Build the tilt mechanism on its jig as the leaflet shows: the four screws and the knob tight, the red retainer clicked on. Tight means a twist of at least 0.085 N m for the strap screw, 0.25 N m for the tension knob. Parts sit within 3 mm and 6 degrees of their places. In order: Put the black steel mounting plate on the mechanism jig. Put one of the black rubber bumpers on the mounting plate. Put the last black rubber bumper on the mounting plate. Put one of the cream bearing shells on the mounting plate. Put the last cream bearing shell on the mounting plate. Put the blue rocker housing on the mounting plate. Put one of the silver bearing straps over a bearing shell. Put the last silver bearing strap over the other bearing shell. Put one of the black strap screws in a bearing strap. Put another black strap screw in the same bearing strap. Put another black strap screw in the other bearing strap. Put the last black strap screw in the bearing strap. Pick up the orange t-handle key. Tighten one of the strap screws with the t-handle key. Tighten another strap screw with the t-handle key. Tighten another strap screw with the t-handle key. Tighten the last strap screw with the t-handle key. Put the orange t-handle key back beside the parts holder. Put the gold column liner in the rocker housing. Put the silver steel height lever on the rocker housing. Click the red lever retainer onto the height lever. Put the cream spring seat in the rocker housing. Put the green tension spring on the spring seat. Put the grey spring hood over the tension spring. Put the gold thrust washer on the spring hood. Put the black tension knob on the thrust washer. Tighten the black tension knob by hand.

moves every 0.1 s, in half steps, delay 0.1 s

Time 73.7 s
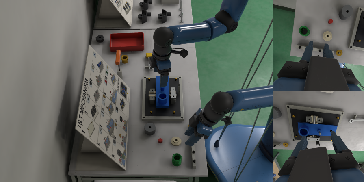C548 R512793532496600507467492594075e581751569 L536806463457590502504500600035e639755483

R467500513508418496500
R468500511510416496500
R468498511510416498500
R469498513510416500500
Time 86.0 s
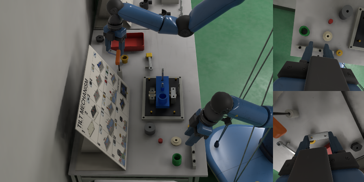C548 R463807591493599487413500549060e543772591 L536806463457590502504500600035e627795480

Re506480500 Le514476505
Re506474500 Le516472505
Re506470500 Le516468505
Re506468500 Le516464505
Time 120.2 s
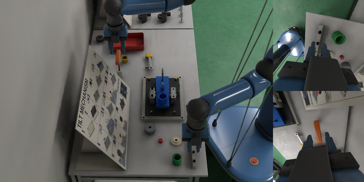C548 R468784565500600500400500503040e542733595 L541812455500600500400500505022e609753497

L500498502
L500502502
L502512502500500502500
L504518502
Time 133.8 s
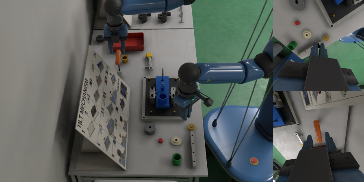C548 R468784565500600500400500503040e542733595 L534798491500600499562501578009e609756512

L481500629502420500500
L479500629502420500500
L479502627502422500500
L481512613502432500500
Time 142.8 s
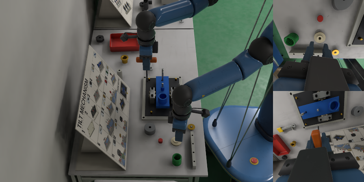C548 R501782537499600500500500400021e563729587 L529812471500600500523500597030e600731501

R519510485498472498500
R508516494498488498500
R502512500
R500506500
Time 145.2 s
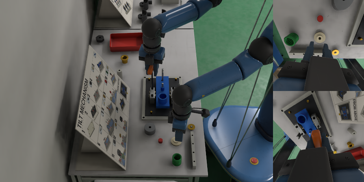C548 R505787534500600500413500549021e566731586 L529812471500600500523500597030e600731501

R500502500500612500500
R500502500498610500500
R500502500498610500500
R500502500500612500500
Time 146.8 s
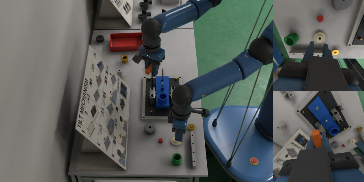C548 R505787534500600500581500442021e566730586 L529812471500600500523500597030e600731501

R502488500500454500500
R502494500500406500500
R500498500500388500500
R500500500500386500500
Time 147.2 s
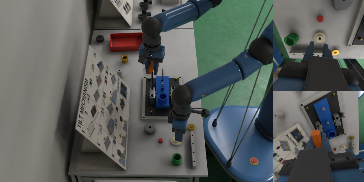C548 R505786534500600500599500485021e566731586 L529812471500600500523500597030e600731501

R500500500500384500500
R500498500500384500500
R500498500500384500500
R502500500500384500500
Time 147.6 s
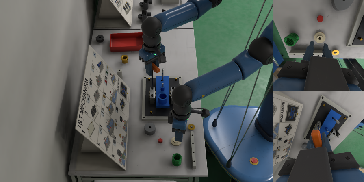C548 R505786534500600500574500567021e566731586 L529812471500600500523500597030e600731501

R502500502500384500500
R500498500500384500500
R500498500500386500500
R500500500500384500500
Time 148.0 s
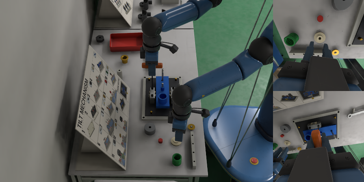C548 R505786534500600500484500599021e566731586 L529812471500600500523500597030e600731501

R500500500500384500500
R500498500500384500500
R502498502500384500500
R502500502500384500500
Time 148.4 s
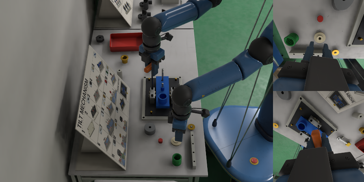C548 R505786534500600500419500558021e566731586 L529812471500600500523500597030e600731501

R500500500500384502500
R500498500500384502500
R500498500502384500500
R500500500502384500500
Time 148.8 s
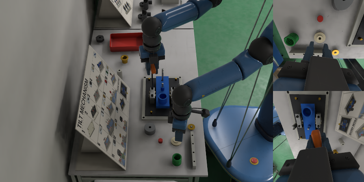C548 R505786534500600500407500463021e566731586 L529812471500600500523500597030e600731501

R500500500500384500500
R502500500500384500500
R502498500500384500500
R502498500500392500500
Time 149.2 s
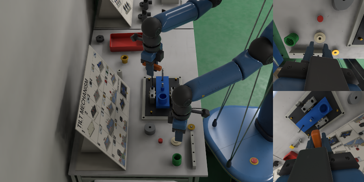C548 R505786534500600500471500404021e566730585 L529812471500600500523500597030e600731501

R500500500498434500500
R500500500498478500500
hold
hold
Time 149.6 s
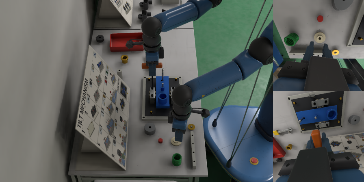C548 R505786534500600499500499400021e566731586 L529812471500600500523500597030e600731501

R500506502
R500510502500508500500
R500506500500550500500
R500502500500594500500
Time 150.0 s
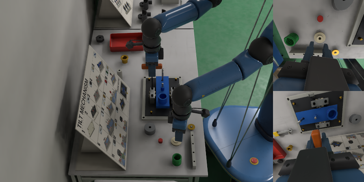C548 R505787534500600500483500401021e566731586 L529812471500600500523500597030e600731501

R500502500500612500500
R500502500500614500500
R500502500500616500500
R500502500500616500500
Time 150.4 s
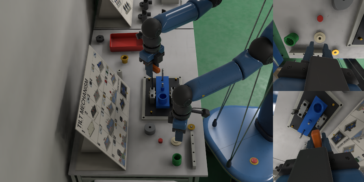C548 R505787534500600500420500440021e566731586 L529812471500600500523500597030e600731501

R500502500500616500500
R500502500500616500500
R500502500500616500500
R500502500500616500500
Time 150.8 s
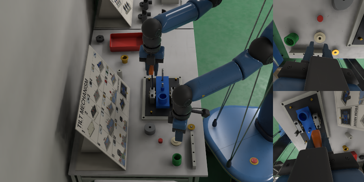C548 R505787534500600500407500536021e566731586 L529812471500600500523500597030e600731501

R500502500500616500500
R500502500498614500500
R500502500498614500500
R500502500500616500500
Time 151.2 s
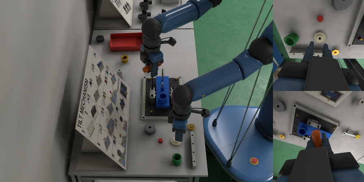C548 R505787534500600500468500595021e566731586 L529812471500600500523500597030e600731501

R500502500500616500500
R500502500500616500500
R500502500500616500500
R500502500500616500500
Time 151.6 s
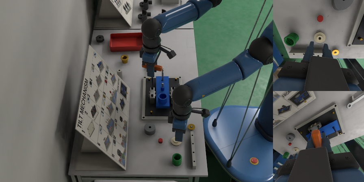C548 R505787534500600500554500584021e565730585 L529812471500600500523500597030e600731501

R500502500500616502500
R500502500500616502500
R500502500498616500500
R500502500498616500500
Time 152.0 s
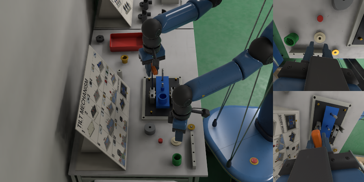C548 R505788534500600500599500510021e566730586 L529812471500600500523500597030e600731501

R500502500500616500500
R500500500500608500500
R500494500500566500500
R500488500500514500500
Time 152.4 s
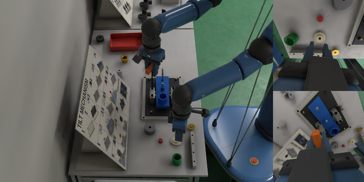C548 R505788534500600500583500444021e566731586 L529812471500600500523500597030e600731501

R500486500500454500500
R502492500500408502500
R502498502500388502500
R502500500500384500500
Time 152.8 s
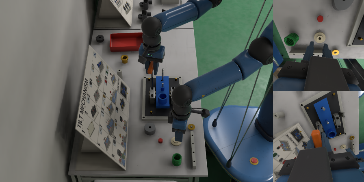C548 R505786534499600500600501496021e566731586 L529812471500600500523500597030e600731501

R500500500500384500500
R498500500500384500500
R500500500500386500500
R500498500500386500500
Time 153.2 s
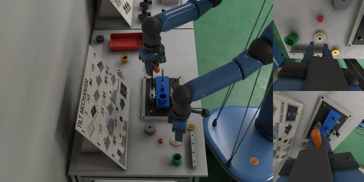C548 R505786534500600499566501575021e566731586 L529812471500600500523500597030e600731501

R502498500500384500500
R502498500502384500500
R500500500502384500500
R500500500500384500500
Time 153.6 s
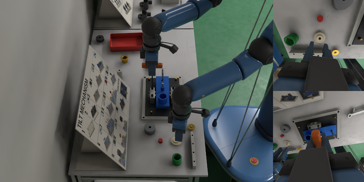C548 R505786534500600500484500599021e566730585 L529812471500600500523500597030e600731501

R500498502500384500500
R500498502500384500500
R500500500500384500500
R502500500500384500500
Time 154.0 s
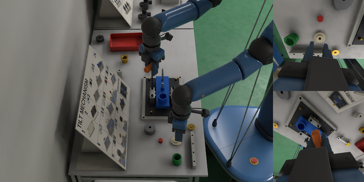C548 R505786534500600500413500549021e566731586 L529812471500600500523500597030e600731501

R502498500500384500500
R500498500500384500500
R500500500500384502500
R500500500500384502500
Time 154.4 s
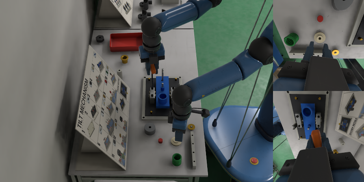C548 R505786534500600500404500473021e566730586 L529812471500600500523500597030e600731501

R502500500500384500500
R500498500500384500500
R500498500500384500500
R500498500500394500500
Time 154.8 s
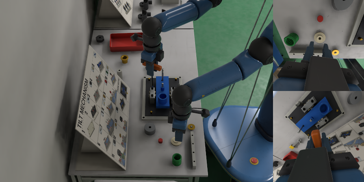C548 R505786534500600500461500408021e566731586 L529812471500600500523500597030e600731501

R500500500500434500500
hold
R502498502500496500500
R502498502
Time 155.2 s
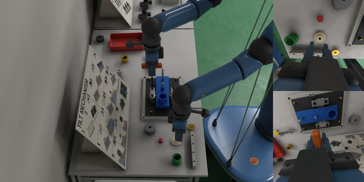C548 R505786534500600500500500400021e566731586 L529812471500600500523500597030e600731501

hold
R500500500
R500506500
R502512500500508500500
R502510500500550500500
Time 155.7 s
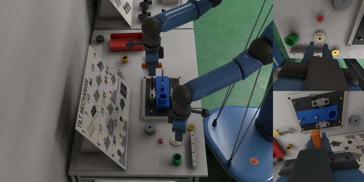C548 R505787534500600500499500400021e566731586 L529812471500600500523500597030e600731501

R502504500500594500500
R502502500500612500500
R502502498500616500500
R500502498500616498500
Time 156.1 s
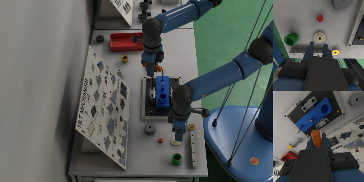C548 R505788534499600500435499424021e566731586 L529812471500600500523500597030e600731501

R500502498498616498500
R502502500498616500500
R502502498500616500500
R500502498500616498500
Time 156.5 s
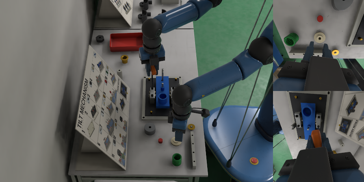C548 R505788534499600500400499492021e566731586 L529812471500600500523500597030e600731501

R500502500498614500500
R502502500498614500500
R502502500498616500500
R502502498498616500500
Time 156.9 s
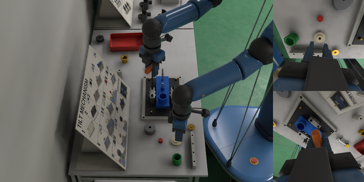C548 R505788534499600500439499579021e566731586 L529812471500600500523500597030e600731501

R500502498498616498500
R500502498498616498500
R502502500498616500500
R502502500498616500500
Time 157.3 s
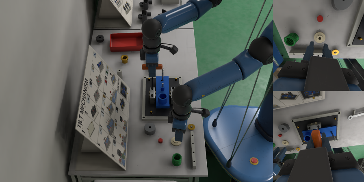C548 R505788534500600500524500597021e566731586 L529812471500600500523500597030e600731501

R502502498498616500500
R502502498500616498500
R500502498498616498500
R502502500498616500500
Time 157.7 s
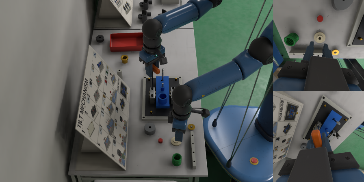C548 R505788534500600501591500542021e566730585 L529812471500600500523500597030e600731501

R502502500498616500500
R502502498498614500500
R502502498500606500500
R500494498500566498500
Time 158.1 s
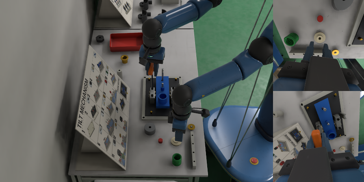C548 R505788534499600500590501457021e566731585 L529812471500600500523500597030e600731501

R500488500498516498500
R502488500498456500500
R504494502500410500500
R504498502500392500500 L502498500
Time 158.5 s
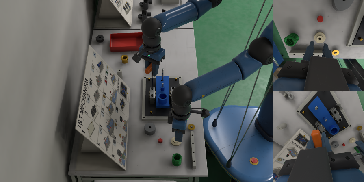C548 R505786534500600500589500454021e566731586 L529812471500600500523500597030e600731501

R502498500500388500500
R500498500500388500500
R498498500500388500500
R498500500500388500500
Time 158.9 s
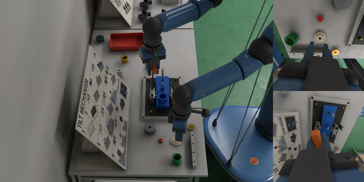C548 R505786534500600500589500546021e566731586 L529812471500600500523500597030e600731501

R500500500500390500500
R502498500500390500500
R502498500500388500500
R502500500500388500500
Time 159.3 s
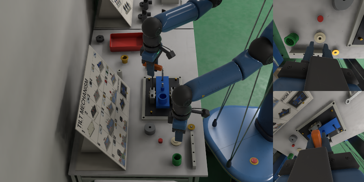C548 R505786534500600500534500594021e566731586 L529812471500600500523500597030e600731501

R500500500500388500500
R500500500500388500500
R500500500500388500500
R500498500500388500500
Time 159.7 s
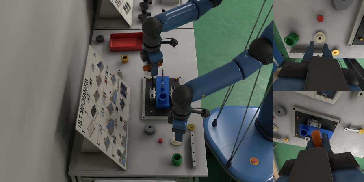C548 R505786534500600500441500581021e566731586 L529812471500600500523500597030e600731501

R500498500500388502500
R500498502500388502500
R502500502500388500500
R502500500500388500500
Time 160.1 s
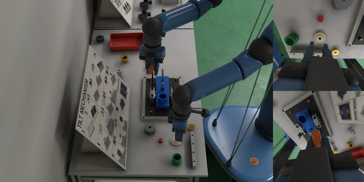C548 R505786534500600500400500508021e566731586 L529812471500600500523500597030e600731501

R500500500500396500500
R500498500500436500500
R500498500
hold
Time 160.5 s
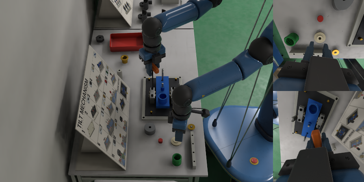C548 R505786534500600500413500450021e566731586 L529812471500600500523500597030e600731501

R500500500500500500500
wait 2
R500498502
R498500502
R498506502
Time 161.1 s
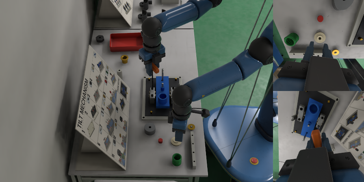C548 R505787534500600500413500450021e566731586 L529812471500600500523500597030e600731501

R500510500500506500500
R500508500500544500500
R500502500500584500500
R500502500500602500500
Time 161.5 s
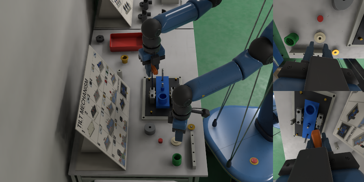C548 R505788534500600500402500481021e566731586 L529812471500600500523500597030e600731501

R500502500500606500500
R500502500500606500500
R500502502500606500500
R500502502500606500500
